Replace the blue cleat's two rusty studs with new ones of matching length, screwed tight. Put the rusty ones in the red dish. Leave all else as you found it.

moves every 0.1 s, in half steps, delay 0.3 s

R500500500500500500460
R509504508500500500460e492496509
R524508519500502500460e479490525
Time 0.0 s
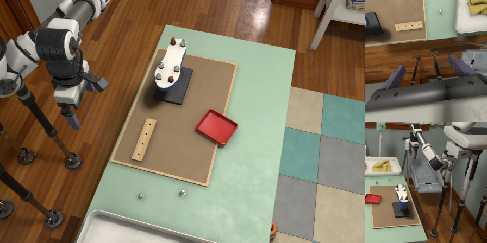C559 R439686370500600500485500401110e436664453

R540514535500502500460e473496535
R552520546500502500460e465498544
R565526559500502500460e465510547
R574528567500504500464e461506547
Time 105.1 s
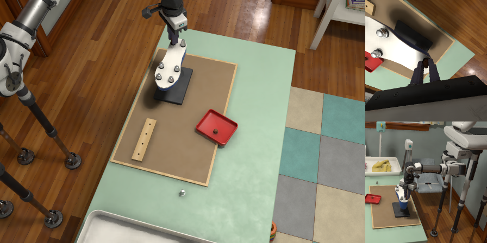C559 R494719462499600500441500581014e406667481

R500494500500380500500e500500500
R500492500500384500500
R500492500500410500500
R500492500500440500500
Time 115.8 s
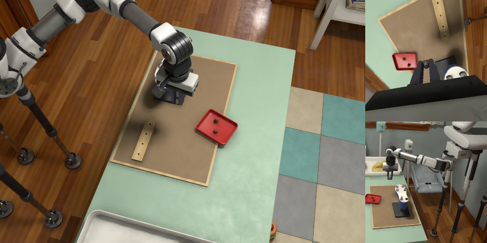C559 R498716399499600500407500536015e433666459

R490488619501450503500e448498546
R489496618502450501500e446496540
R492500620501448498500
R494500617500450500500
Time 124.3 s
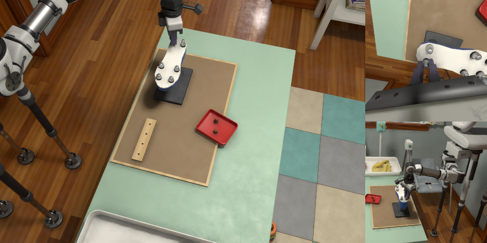C559 R495720462501600500512500401015e409680484

R500496500
R500494500
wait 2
R501498498500502500515
R501500498500498500508
R500500500500468500500
R500500500500430500500
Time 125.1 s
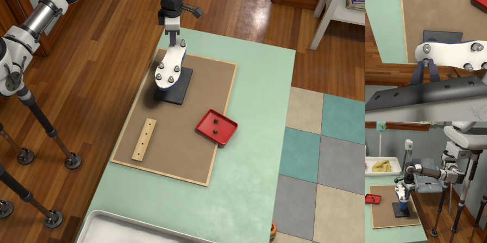C559 R495720462501600500501500400015e409680485

R500500500500400500500e495480497
R499502502500388500500
R500500500500382500500
R500500500500380500500
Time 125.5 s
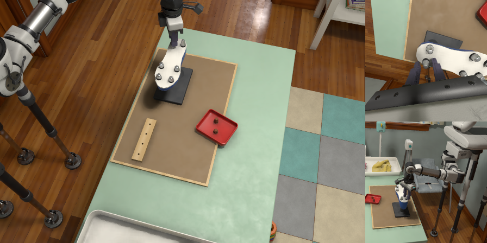C559 R495720462501600500531500405024e409680484

R500500500498380499500
R500500500498380499500
R500500500500380500500
R501498498500380500500
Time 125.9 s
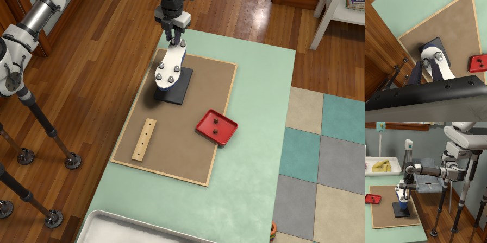C559 R495720462500600501590500457023e408675484

R500500500500380500500
R499498502500380500500
R500500500500380500500
R500500500500380500500
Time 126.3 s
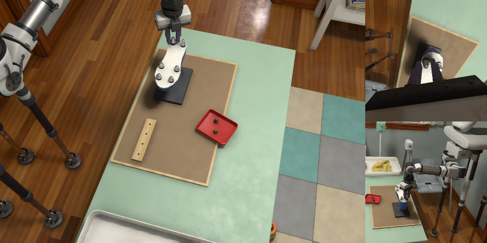C559 R494720462500600501592500538023e407672483

R498500499500380500500e498496499
R498498499500380500500
R500500500500380500500e498496499
R503498499500380500500e502504501
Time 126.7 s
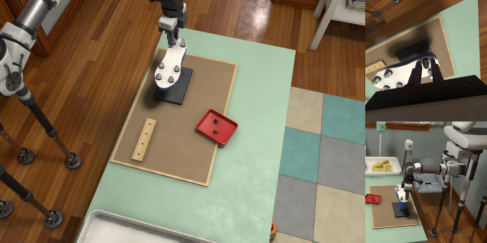C559 R494720462499600501533500594023e407667481

R500500500500380500500
R500500500500380500500e499504502
R500498500500380500500e499504502
R500502500500380500500
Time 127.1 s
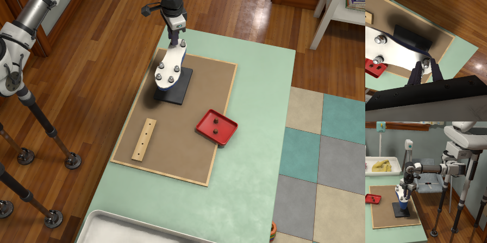C559 R494719462499600500453500588023e407667481

R500502500500380500500e500498500
R500500500502382501500e502504501
R500500500500390500500
R500498500500406500477
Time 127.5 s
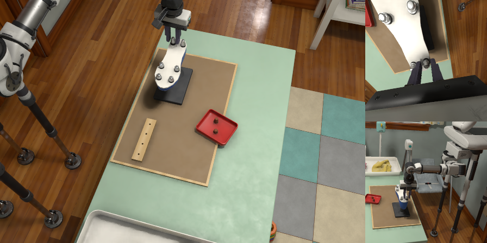C559 R494719462500600499403500524023e406667481

R500498500500440500500
R500500500500472500500
hold
hold
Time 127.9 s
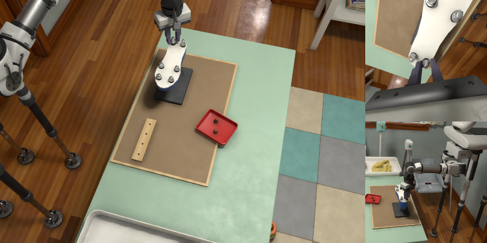C559 R494719462500600499411500455023e406666481

hold
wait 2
R500500500500536500500
R500500500500572500500
R500500500500602500500
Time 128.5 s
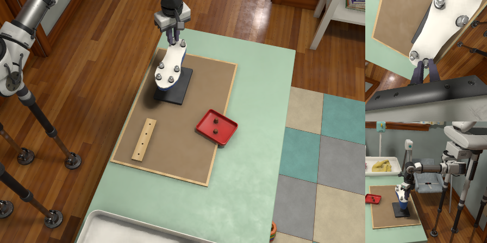C559 R495719462500600499414500449014e406665481

R500500500500612500500
R500500500500618500500
R500500500500620500500
R500500500500620500500
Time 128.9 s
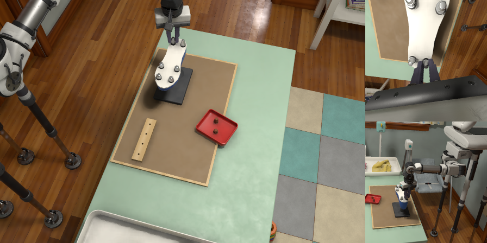C559 R494719462500600499400500498014e406668482

R500502500500620500500
R501500498500620500500
R501500498500620500500
R501502498500620500500
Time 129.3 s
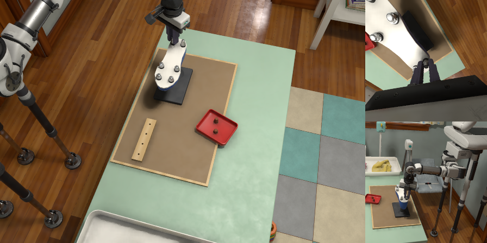C559 R494719462499600500431500573014e407672483

R501502498500620500500
R501502498500620500500
R501502498500620500500
R501500498500620500500
